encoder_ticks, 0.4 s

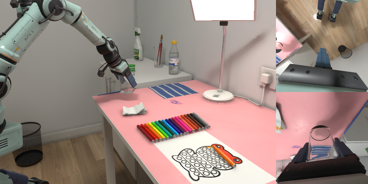R joints 4 23 -18 93 -30 20 29, 466 -418 90, 46 -24 -86, 47 88 0, 82. L joints -49 20 -3 74 -20 93 45, 296 -28 333, 0 0 -100, 0 100 0, 0. Torso joints 243. Camera -572 -891 425, 88 36 -32, 37 -93 -3
2091,2310,1840,3105,1704,2273,2381,82,1494,2278,2019,2895,1820,3105,2557,0,243

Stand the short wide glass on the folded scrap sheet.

1932,2221,1582,3276,1556,2207,2640,70,1494,2278,2019,2896,1820,3105,2557,0,243
